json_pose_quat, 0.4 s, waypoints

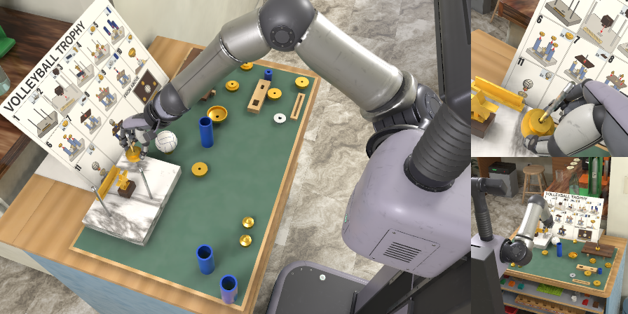R 620 -55 102, 6 37 -93, 99 -17 0, 21, tips 13 14 104, 12 59 105, 5 37 55, -8 36 48. Base. Camera 207 372 866, 19 -53 -83, -94 -33 -1
{"arm": {"position": [0.620, -0.055, 0.102], "rotation": [0.125, -0.750, -0.633, -0.145], "gripper": 0.021, "thumb": [0.013, 0.014, 0.104], "index": [0.012, 0.059, 0.105], "middle": [0.005, 0.037, 0.055], "ring": [-0.008, 0.036, 0.048]}, "base": [0.000, 0.000, 0.000]}

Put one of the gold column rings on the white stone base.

{"arm": {"position": [0.620, -0.054, 0.088], "gripper": 0.007, "thumb": [0.012, 0.019, 0.104], "index": [0.013, 0.051, 0.104]}}
